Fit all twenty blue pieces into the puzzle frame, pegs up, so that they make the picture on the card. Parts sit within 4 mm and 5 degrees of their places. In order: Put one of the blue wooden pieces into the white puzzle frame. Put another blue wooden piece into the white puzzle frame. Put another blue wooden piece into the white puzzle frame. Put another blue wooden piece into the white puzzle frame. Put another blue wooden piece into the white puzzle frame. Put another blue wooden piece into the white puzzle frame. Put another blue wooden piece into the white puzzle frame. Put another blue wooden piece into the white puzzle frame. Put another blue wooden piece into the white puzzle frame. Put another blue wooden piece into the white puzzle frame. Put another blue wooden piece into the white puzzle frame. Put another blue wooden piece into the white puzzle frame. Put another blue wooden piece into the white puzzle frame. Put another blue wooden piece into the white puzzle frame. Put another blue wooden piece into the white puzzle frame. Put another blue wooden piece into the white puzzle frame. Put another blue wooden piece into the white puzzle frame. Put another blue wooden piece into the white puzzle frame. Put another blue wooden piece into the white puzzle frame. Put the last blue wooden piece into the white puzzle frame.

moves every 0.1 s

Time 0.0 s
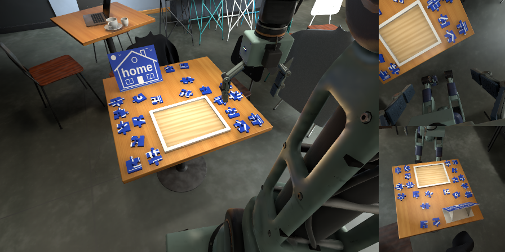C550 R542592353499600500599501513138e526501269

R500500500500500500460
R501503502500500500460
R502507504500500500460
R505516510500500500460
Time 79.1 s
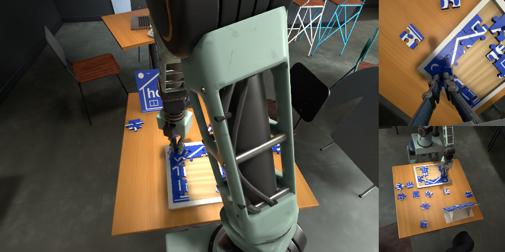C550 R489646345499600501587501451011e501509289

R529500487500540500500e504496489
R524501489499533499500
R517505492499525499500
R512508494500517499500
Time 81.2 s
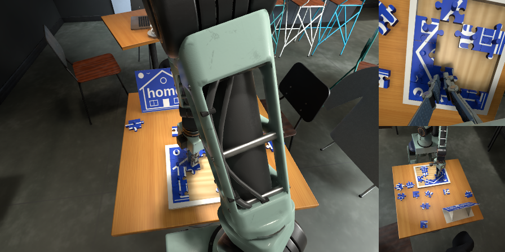C550 R500656339500600500550500414011e499511293

R500503500
R499503500
hold
hold
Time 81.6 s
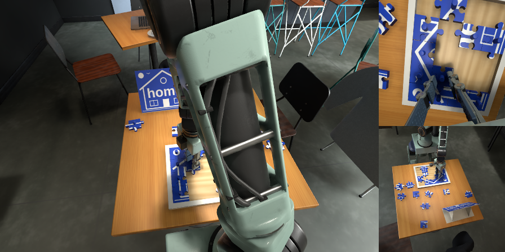C550 R500657339500600500550500413031e498511294

hold
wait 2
R501493500
R500484501500499500509
R496478503500496500500
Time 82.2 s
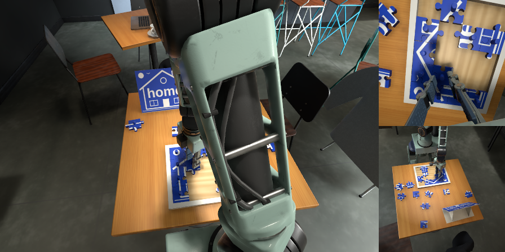C550 R500653339500600501551500414031e499510291

R491476507500492500500
R483484514499484501500
R474492522499475501500
R464497530498467501500
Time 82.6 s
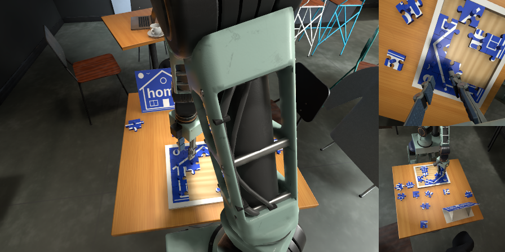C550 R493646345499600500570501428040e500509289

R458499534497461502500
R457500535497458502500
R457501536498457502500
R456501536498458501500
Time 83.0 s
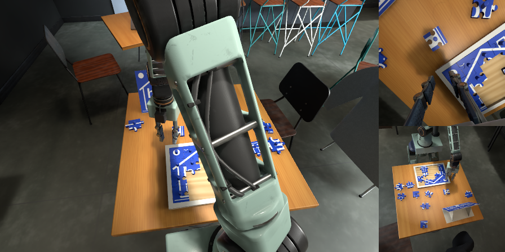C550 R475646360499600494598500482040e493517302

R456502537498458501500
R455501537498458500500
R454499538498457500500
R454499537498458500500
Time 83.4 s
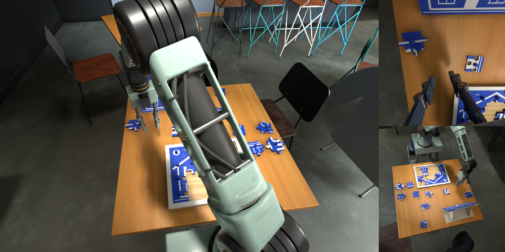C550 R456646377504599490590500544040e486531316

R456500537499458499500
R460500533499462499500
R465500526500468499500
R474502519500476500500
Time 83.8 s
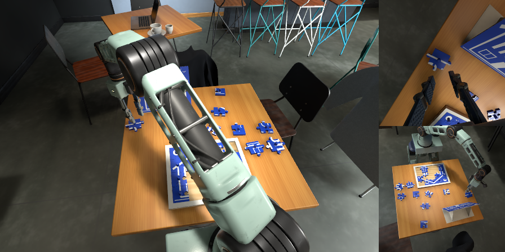C550 R440646391512599492552501585040e478551326

R482504512501485500500
R492503507501493500500
hold
hold
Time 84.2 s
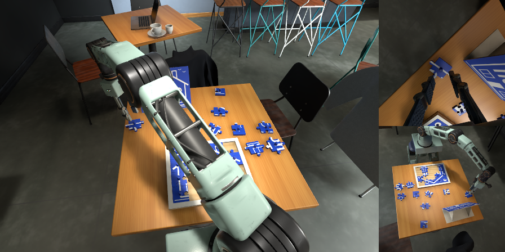C550 R435647395513599494539501592040e475558329

hold
R499512500500500501496
R499524500500500501492
R499528500
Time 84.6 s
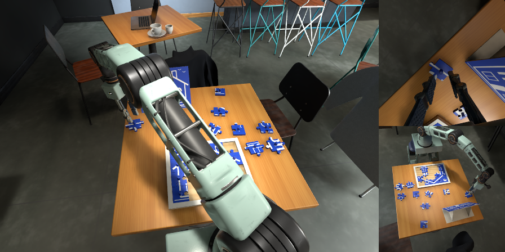C550 R435652395513599494539501592032e475560329

R499522499501500500468
R499513499
R500506499500500500500
hold
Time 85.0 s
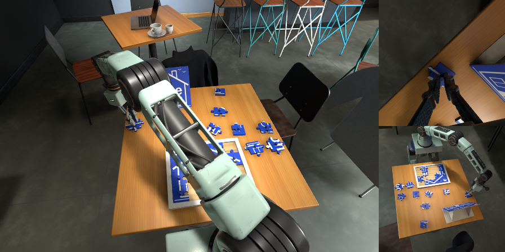C550 R435658394513599494539501592012e474562330

hold
R501494500
R501485499
R504477498500502500500
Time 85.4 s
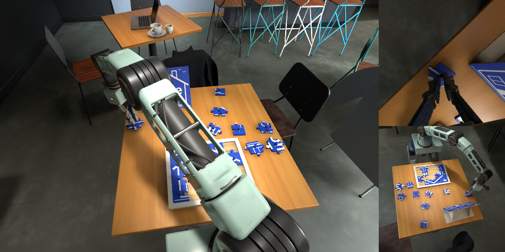C550 R435655394513599494539501592011e475560329

R510475495500505500500e504477492
R521478490500509500500
R530484484500513500500
R541491478499518500500
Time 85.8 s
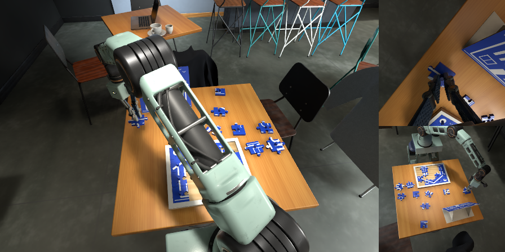C550 R443646390511599493551500586011e479546324

R547496473499521500500
R552499471499522499500
R553500471499522499500
R552500472499523499500
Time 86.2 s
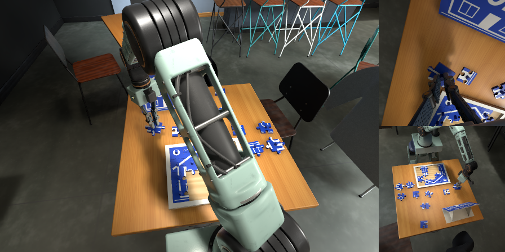C550 R465646377508599490575501566011e489530316

R551499472499523499500
R551499471499523499500
R550499471499522500500
R551500471499522500500
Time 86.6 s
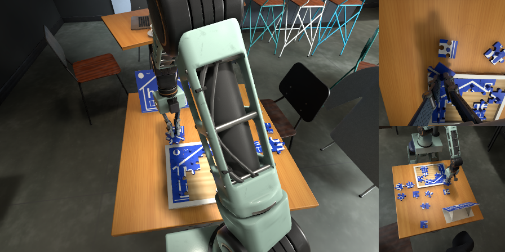C550 R486645364504599487593501536011e499519308

R552501470499523499500
R553500470499523499500
R552499471500522499500
R553499471500523500500
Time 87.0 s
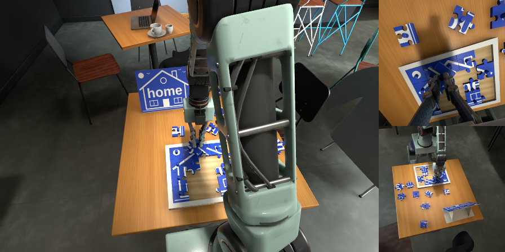C550 R509645351499599487600501503011e509512301

R552499472499522500500
R551501473499522499500
R550502473499522499500
R545502475499520499500
